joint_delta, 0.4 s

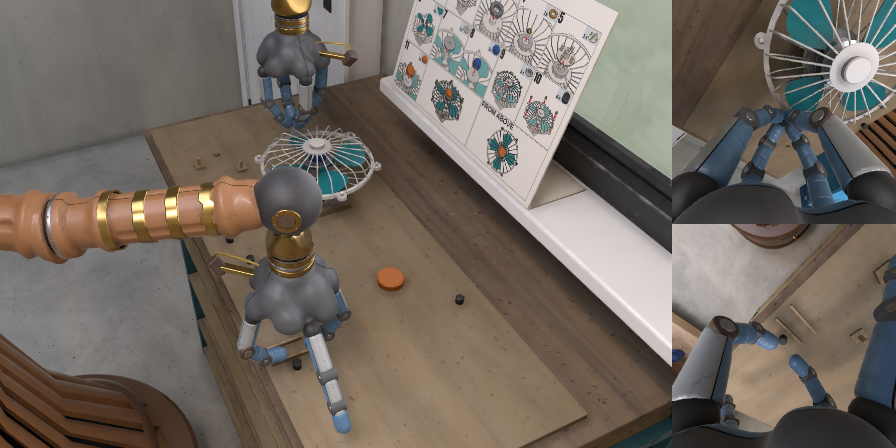R joints 63 -17 -40 111 -11 -98 -27, 440 -306 46, 0 0 -100, 100 3 0, 28, tips 0 -24 163, 146 0 157, 0 24 163, -146 0 157. L joints 40 66 -109 94 -117 74 -30, 635 147 137, 0 0 -100, -2 -100 0, 10, tips 0 13 179, 14 0 179, -1 -16 179, -15 0 179. Torso joints 573. Base. Camera 230 -881 819, 33 68 -65, 90 -43 0

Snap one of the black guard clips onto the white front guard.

R495500512464502541496501t500500500i500500500m500501500r500500500 L499495496495496495500490t500496498i493501497m501505497r505501497 B500500500
